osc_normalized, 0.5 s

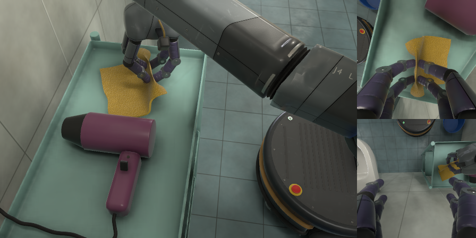R 730 -10 1101, 0 0 -100, 0 100 0, 151, tips 22 -87 176, 22 87 176, -22 87 176, -22 -87 176. L 679 210 855, 12 5 -99, 92 38 13, 1, tips 22 10 174, 22 -9 174, -22 -10 174, -22 10 174. Camera 538 698 1356, 9 -58 -81, -99 -15 -1

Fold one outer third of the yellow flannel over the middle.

[0.000, 0.000, 0.000, 0.000, 0.000, 0.000, -1.00, 0.000, 0.000, 0.000, 0.000, 0.000, 0.000, 0.000, 0.000, 0.000, 0.000, 0.000, 0.000, -0.044, -0.018, -0.050, 0.011, -0.007, 0.002, 1.00, 0.000, 0.000, 0.000, 0.000, 0.000, 0.000, 0.000, 0.000, 0.000, 0.000, 0.000, 0.000]
